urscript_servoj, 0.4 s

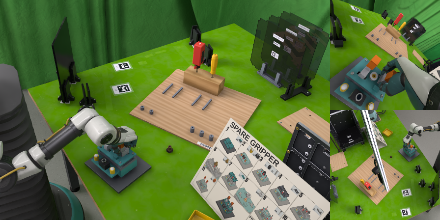R joints 2 33 114 48 -73 -17, 444 -295 118, 4 4 -100, 85 52 5, 25, tips 15 26 124, 24 63 125, 6 69 125, -10 43 56, -22 42 51. Torso joints 383. Base. Camera 205 -1165 1088, 32 69 -66, 92 -39 3
servoj([0.0363, 0.5700, 1.9811, 0.8329, -1.2716, -0.3024])
rq_move(189)
set_thumb([0.015, 0.026, 0.124])
set_index([0.024, 0.063, 0.125])
set_middle([0.006, 0.069, 0.125])
set_ring([-0.010, 0.043, 0.056])
set_little([-0.022, 0.042, 0.051])
set_torso([0.383])
set_base([0.000, 0.000, 0.0000])

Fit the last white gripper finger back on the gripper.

servoj([0.0347, 0.5775, 1.9887, 0.8379, -1.2721, -0.2949])
rq_move(228)
set_thumb([0.016, 0.051, 0.116])
set_index([0.022, 0.057, 0.123])
set_middle([0.005, 0.053, 0.119])
set_ring([-0.011, 0.043, 0.055])
set_little([-0.021, 0.041, 0.051])
set_base([0.000, 0.000, -0.0004])
